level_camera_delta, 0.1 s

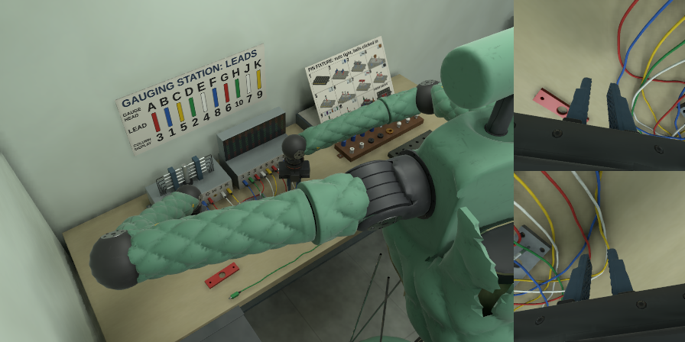R 72 1243 1112, -1 100 1, 100 1 1, 22. L -271 1240 893, 0 100 0, 42 0 91, 22. Base. Camera 1332, -4 72 70, 100 5 0

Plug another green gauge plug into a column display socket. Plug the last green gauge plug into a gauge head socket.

R560504481499526499500 L529502461500475500500 B500500500
